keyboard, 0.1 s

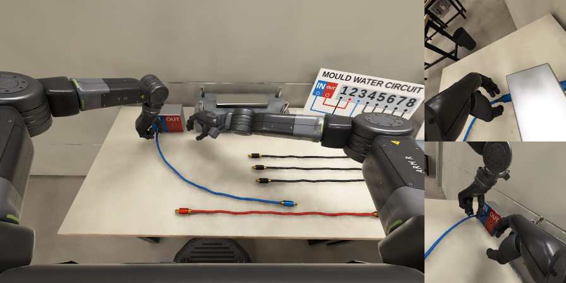R -69 500 428, -47 88 3, -60 -34 73, 34, tips 14 23 125, 24 71 125, 6 72 125, -10 40 66, -21 39 60. L -236 533 455, 25 96 10, 92 -26 29, 26, tips 15 -26 124, 24 -68 125, 6 -68 125, -10 -40 66, -22 -39 60. Base. Head 0 52. Camera 590, 0 79 61, 100 0 0

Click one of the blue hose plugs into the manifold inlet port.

L> x6 thumb 0 -5 0 index 0 4 0 middle 0 5 0
